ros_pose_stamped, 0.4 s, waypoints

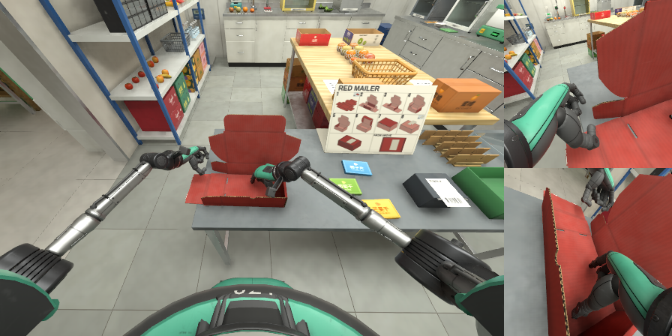R 472 -35 14, 1 1 -100, 63 77 2, 65, tips 14 -9 124, 15 97 126, 6 45 63, -10 42 56, -22 41 51. L 562 191 50, 6 -51 -86, -100 2 -8, 29, tips 16 -17 107, 16 -77 108, 6 -44 74, -10 -40 66, -21 -39 59. Base. Head 0 47. Camera 101 1 584, 64 1 -77, 1 -100 0
right_pose: {position: {x: 0.4722, y: -0.0352, z: 0.0144}, orientation: {x: 0.336, y: 0.942, z: 0.007, w: 0.005}}
right_gripper: {position: 0.0649}
right_thumb: {thumb_x: 0.0139, thumb_y: -0.0088, thumb_z: 0.1240}
right_index: {index_x: 0.0146, index_y: 0.0972, index_z: 0.1262}
right_middle: {middle_x: 0.0062, middle_y: 0.0449, middle_z: 0.0629}
right_ring: {ring_x: -0.0103, ring_y: 0.0419, ring_z: 0.0562}
right_little: {little_x: -0.0219, little_y: 0.0412, little_z: 0.0510}
left_pose: {position: {x: 0.5618, y: 0.1913, z: 0.0497}, orientation: {x: 0.666, y: -0.697, z: 0.211, w: 0.159}}
left_gripper: {position: 0.0289}
left_thumb: {thumb_x: 0.0161, thumb_y: -0.0166, thumb_z: 0.1067}
left_index: {index_x: 0.0162, index_y: -0.0773, index_z: 0.1075}
left_middle: {middle_x: 0.0064, middle_y: -0.0436, middle_z: 0.0739}
left_ring: {ring_x: -0.0096, ring_y: -0.0399, ring_z: 0.0658}
left_little: {little_x: -0.0210, little_y: -0.0390, little_z: 0.0592}
base: {forward: 0.0000, left: 0.0000, turn_left: 0.000}
head: {pan: 0.008, tilt: 0.820}

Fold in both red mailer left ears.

right_pose: {position: {x: 0.4697, y: -0.0394, z: -0.0060}, orientation: {x: 0.337, y: 0.941, z: -0.001, w: 0.000}}
right_gripper: {position: 0.0496}
right_thumb: {thumb_x: 0.0148, thumb_y: 0.0146, thumb_z: 0.1269}
right_index: {index_x: 0.0155, index_y: 0.0783, index_z: 0.1282}
right_middle: {middle_x: 0.0062, middle_y: 0.0442, middle_z: 0.0634}
right_ring: {ring_x: -0.0107, ring_y: 0.0434, ring_z: 0.0557}
right_little: {little_x: -0.0216, little_y: 0.0416, little_z: 0.0510}
left_pose: {position: {x: 0.5748, y: 0.1904, z: 0.0359}, orientation: {x: 0.674, y: -0.693, z: 0.181, w: 0.182}}
left_gripper: {position: 0.0291}
left_thumb: {thumb_x: 0.0160, thumb_y: -0.0170, thumb_z: 0.1069}
left_index: {index_x: 0.0162, index_y: -0.0772, index_z: 0.1075}
left_middle: {middle_x: 0.0064, middle_y: -0.0436, middle_z: 0.0732}
left_ring: {ring_x: -0.0096, ring_y: -0.0399, ring_z: 0.0655}
left_little: {little_x: -0.0207, little_y: -0.0391, little_z: 0.0592}
